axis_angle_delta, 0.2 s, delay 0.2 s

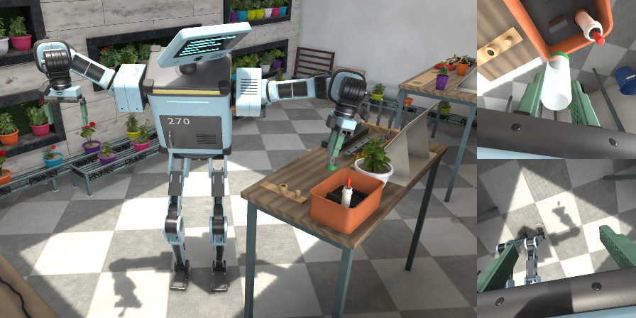R 417 -387 306, 0 0 -100, 0 -100 0, 110. L 523 522 260, 12 -20 -97, 98 16 9, 34. Base. Camera 1705 228 807, -90 -1 -44, -2 100 1

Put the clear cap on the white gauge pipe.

right position: 0.0 0.0 0.0
left position: 4.8 4.7 0.2; rotation: 0.10 -0.15 0.98 16.1; gripper: 0.1
base: 0.0 0.0 0.0
